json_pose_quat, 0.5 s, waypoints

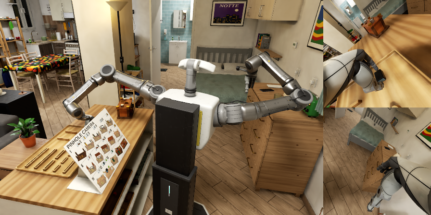R 546 -237 327, 0 0 -100, 100 0 0, 104, tips 9 -10 133, 25 112 135, 7 113 135, -11 113 131. L -87 692 43, -1 0 -100, -96 -26 1, 25, tips 14 -22 134, 16 -79 135, 7 -47 80, -11 -43 71. Base. Camera -930 -368 808, 79 44 -42, 49 -87 0
{"right": {"position": [0.546, -0.237, 0.327], "rotation": [0.000, -0.707, -0.707, 0.001], "gripper": 0.104, "thumb": [0.009, -0.010, 0.133], "index": [0.025, 0.112, 0.135], "middle": [0.007, 0.113, 0.135], "ring": [-0.011, 0.113, 0.131]}, "left": {"position": [-0.087, 0.692, 0.043], "rotation": [0.003, 0.795, -0.607, -0.001], "gripper": 0.025, "thumb": [0.014, -0.022, 0.134], "index": [0.016, -0.079, 0.135], "middle": [0.007, -0.047, 0.080], "ring": [-0.011, -0.043, 0.071]}, "base": [0.000, 0.000, 0.000]}

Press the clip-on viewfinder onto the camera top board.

{"left": {"position": [-0.087, 0.692, 0.039], "rotation": [0.000, 0.793, -0.610, 0.001], "gripper": 0.019, "thumb": [0.015, -0.027, 0.134], "index": [0.016, -0.075, 0.135], "ring": [-0.011, -0.044, 0.071]}, "base": [-0.001, 0.000, 0.000]}
